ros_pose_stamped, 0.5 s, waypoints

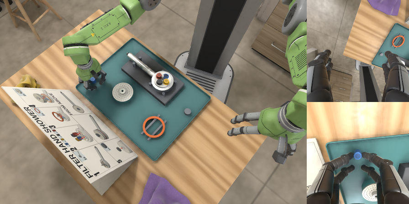R 545 -426 29, 0 0 -100, -90 43 0, 17, tips 19 -16 147, 18 17 147, -18 15 147, -18 -16 147. L 633 188 294, 0 0 -100, 0 -100 0, 126, tips 18 74 147, 18 -74 147, -18 -74 147, -18 74 147. Base. Camera 869 -19 887, -35 -15 -92, -37 93 -1
right_pose: {position: {x: 0.5448, y: -0.4257, z: 0.0286}, orientation: {x: 0.535, y: -0.845, z: 0.000, w: 0.001}}
right_gripper: {position: 0.0169}
right_thumb: {thumb_x: 0.0185, thumb_y: -0.0163, thumb_z: 0.1468}
right_index: {index_x: 0.0184, index_y: 0.0167, index_z: 0.1470}
right_middle: {middle_x: -0.0184, middle_y: 0.0154, middle_z: 0.1468}
right_ring: {ring_x: -0.0184, ring_y: -0.0165, ring_z: 0.1465}
left_pose: {position: {x: 0.6325, y: 0.1876, z: 0.2942}, orientation: {x: -1.000, y: 0.000, z: 0.001, w: 0.001}}
left_gripper: {position: 0.1261}
left_thumb: {thumb_x: 0.0184, thumb_y: 0.0740, thumb_z: 0.1466}
left_index: {index_x: 0.0184, index_y: -0.0741, index_z: 0.1465}
left_middle: {middle_x: -0.0184, middle_y: -0.0741, middle_z: 0.1465}
left_ring: {ring_x: -0.0184, ring_y: 0.0741, ring_z: 0.1465}
base: {forward: 0.0000, left: 0.0000, turn_left: 0.000}

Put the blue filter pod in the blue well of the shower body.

right_pose: {position: {x: 0.5450, y: -0.4251, z: 0.0282}, orientation: {x: 0.535, y: -0.845, z: 0.000, w: 0.001}}
right_gripper: {position: 0.0000}
right_thumb: {thumb_x: 0.0186, thumb_y: -0.0002, thumb_z: 0.1398}
right_index: {index_x: 0.0184, index_y: -0.0074, index_z: 0.1355}
right_middle: {middle_x: -0.0184, middle_y: -0.0076, middle_z: 0.1360}
right_ring: {ring_x: -0.0184, ring_y: 0.0062, ring_z: 0.1367}
left_pose: {position: {x: 0.6323, y: 0.1878, z: 0.2943}, orientation: {x: -1.000, y: 0.000, z: 0.000, w: 0.000}}
base: {forward: 0.0000, left: 0.0001, turn_left: 0.000}
